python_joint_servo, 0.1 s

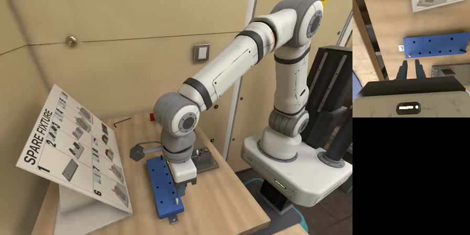R joints -7 24 93 0 64 16, 596 66 83, -1 0 -100, -16 -99 1, 20. Torso joints 399. Camera 722 318 473, -38 -76 -53, -89 46 -2
arm.servo_j([-0.123, 0.413, 1.630, -0.003, 1.108, 0.280])
arm.gripper.move(0.020)
torso.move(0.399)

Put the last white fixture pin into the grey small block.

arm.servo_j([-0.126, 0.430, 1.635, 0.000, 1.080, 0.281])
